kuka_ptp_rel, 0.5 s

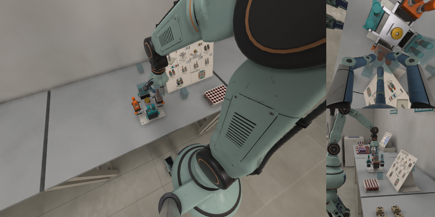R joints -7 5 119 -1 48 9, 384 44 193, 3 0 -100, 100 -2 3, 32, tips 0 -21 144, 23 12 145, -22 12 145. Torso joints 291. Base. Camera 32 182 665, 45 -21 -87, -42 -91 0

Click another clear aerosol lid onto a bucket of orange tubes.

PTP_REL {A1 0.04, A2 0.77, A3 -0.10, A4 0.00, A5 -0.66, A6 -0.03}
GRIP(17.4)
